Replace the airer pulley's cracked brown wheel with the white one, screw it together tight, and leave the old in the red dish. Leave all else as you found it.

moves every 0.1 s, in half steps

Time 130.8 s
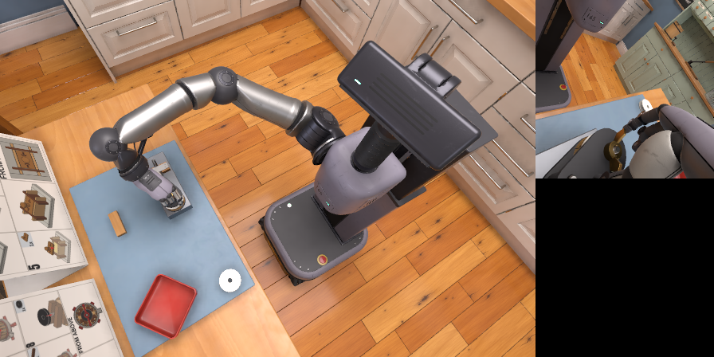C568 R445684309500600500581500441041t513503604i513577605m505537562r491534555e479650369

hold
Rt499499500
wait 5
R502498500
hold
hold
R489490507
R478486517
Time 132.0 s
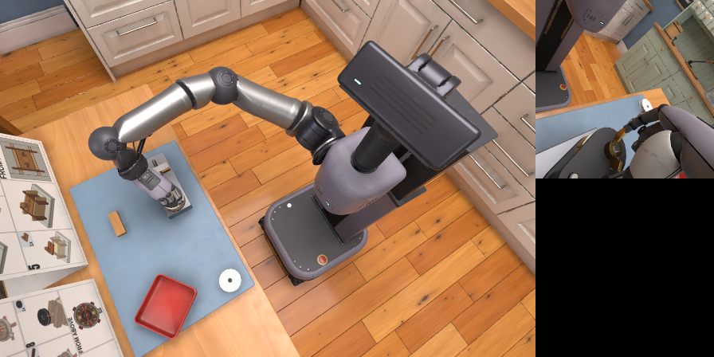C568 R445684309500600500581500441042t512502604i513577605m505537563r491534555e479650369

R486486532500508500500e500506518
R501494546500518500500
R505498558500526500500
R495500561500530500500
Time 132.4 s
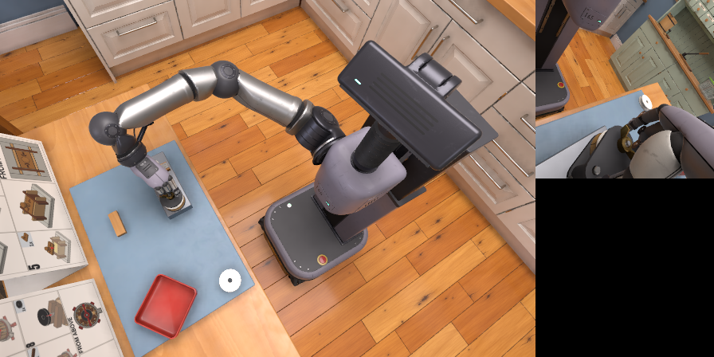C568 R443683317500600500575500434043t512502604i512579605m505537563r491534555e479650375

R477498547500530500500i501497500
R463498528500530500500
R458498503500530500500i501495501
R461500480502530500500i500494501
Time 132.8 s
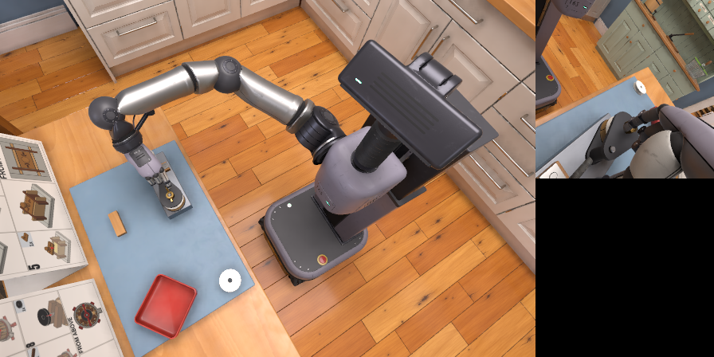C568 R437683322500600500562500422043t512502604i514579605m505537563r491534555e480651379

R477500460502530500500
R496500450500530502500i499496500
R521498451500530502500
R542498461500532502500i498501500
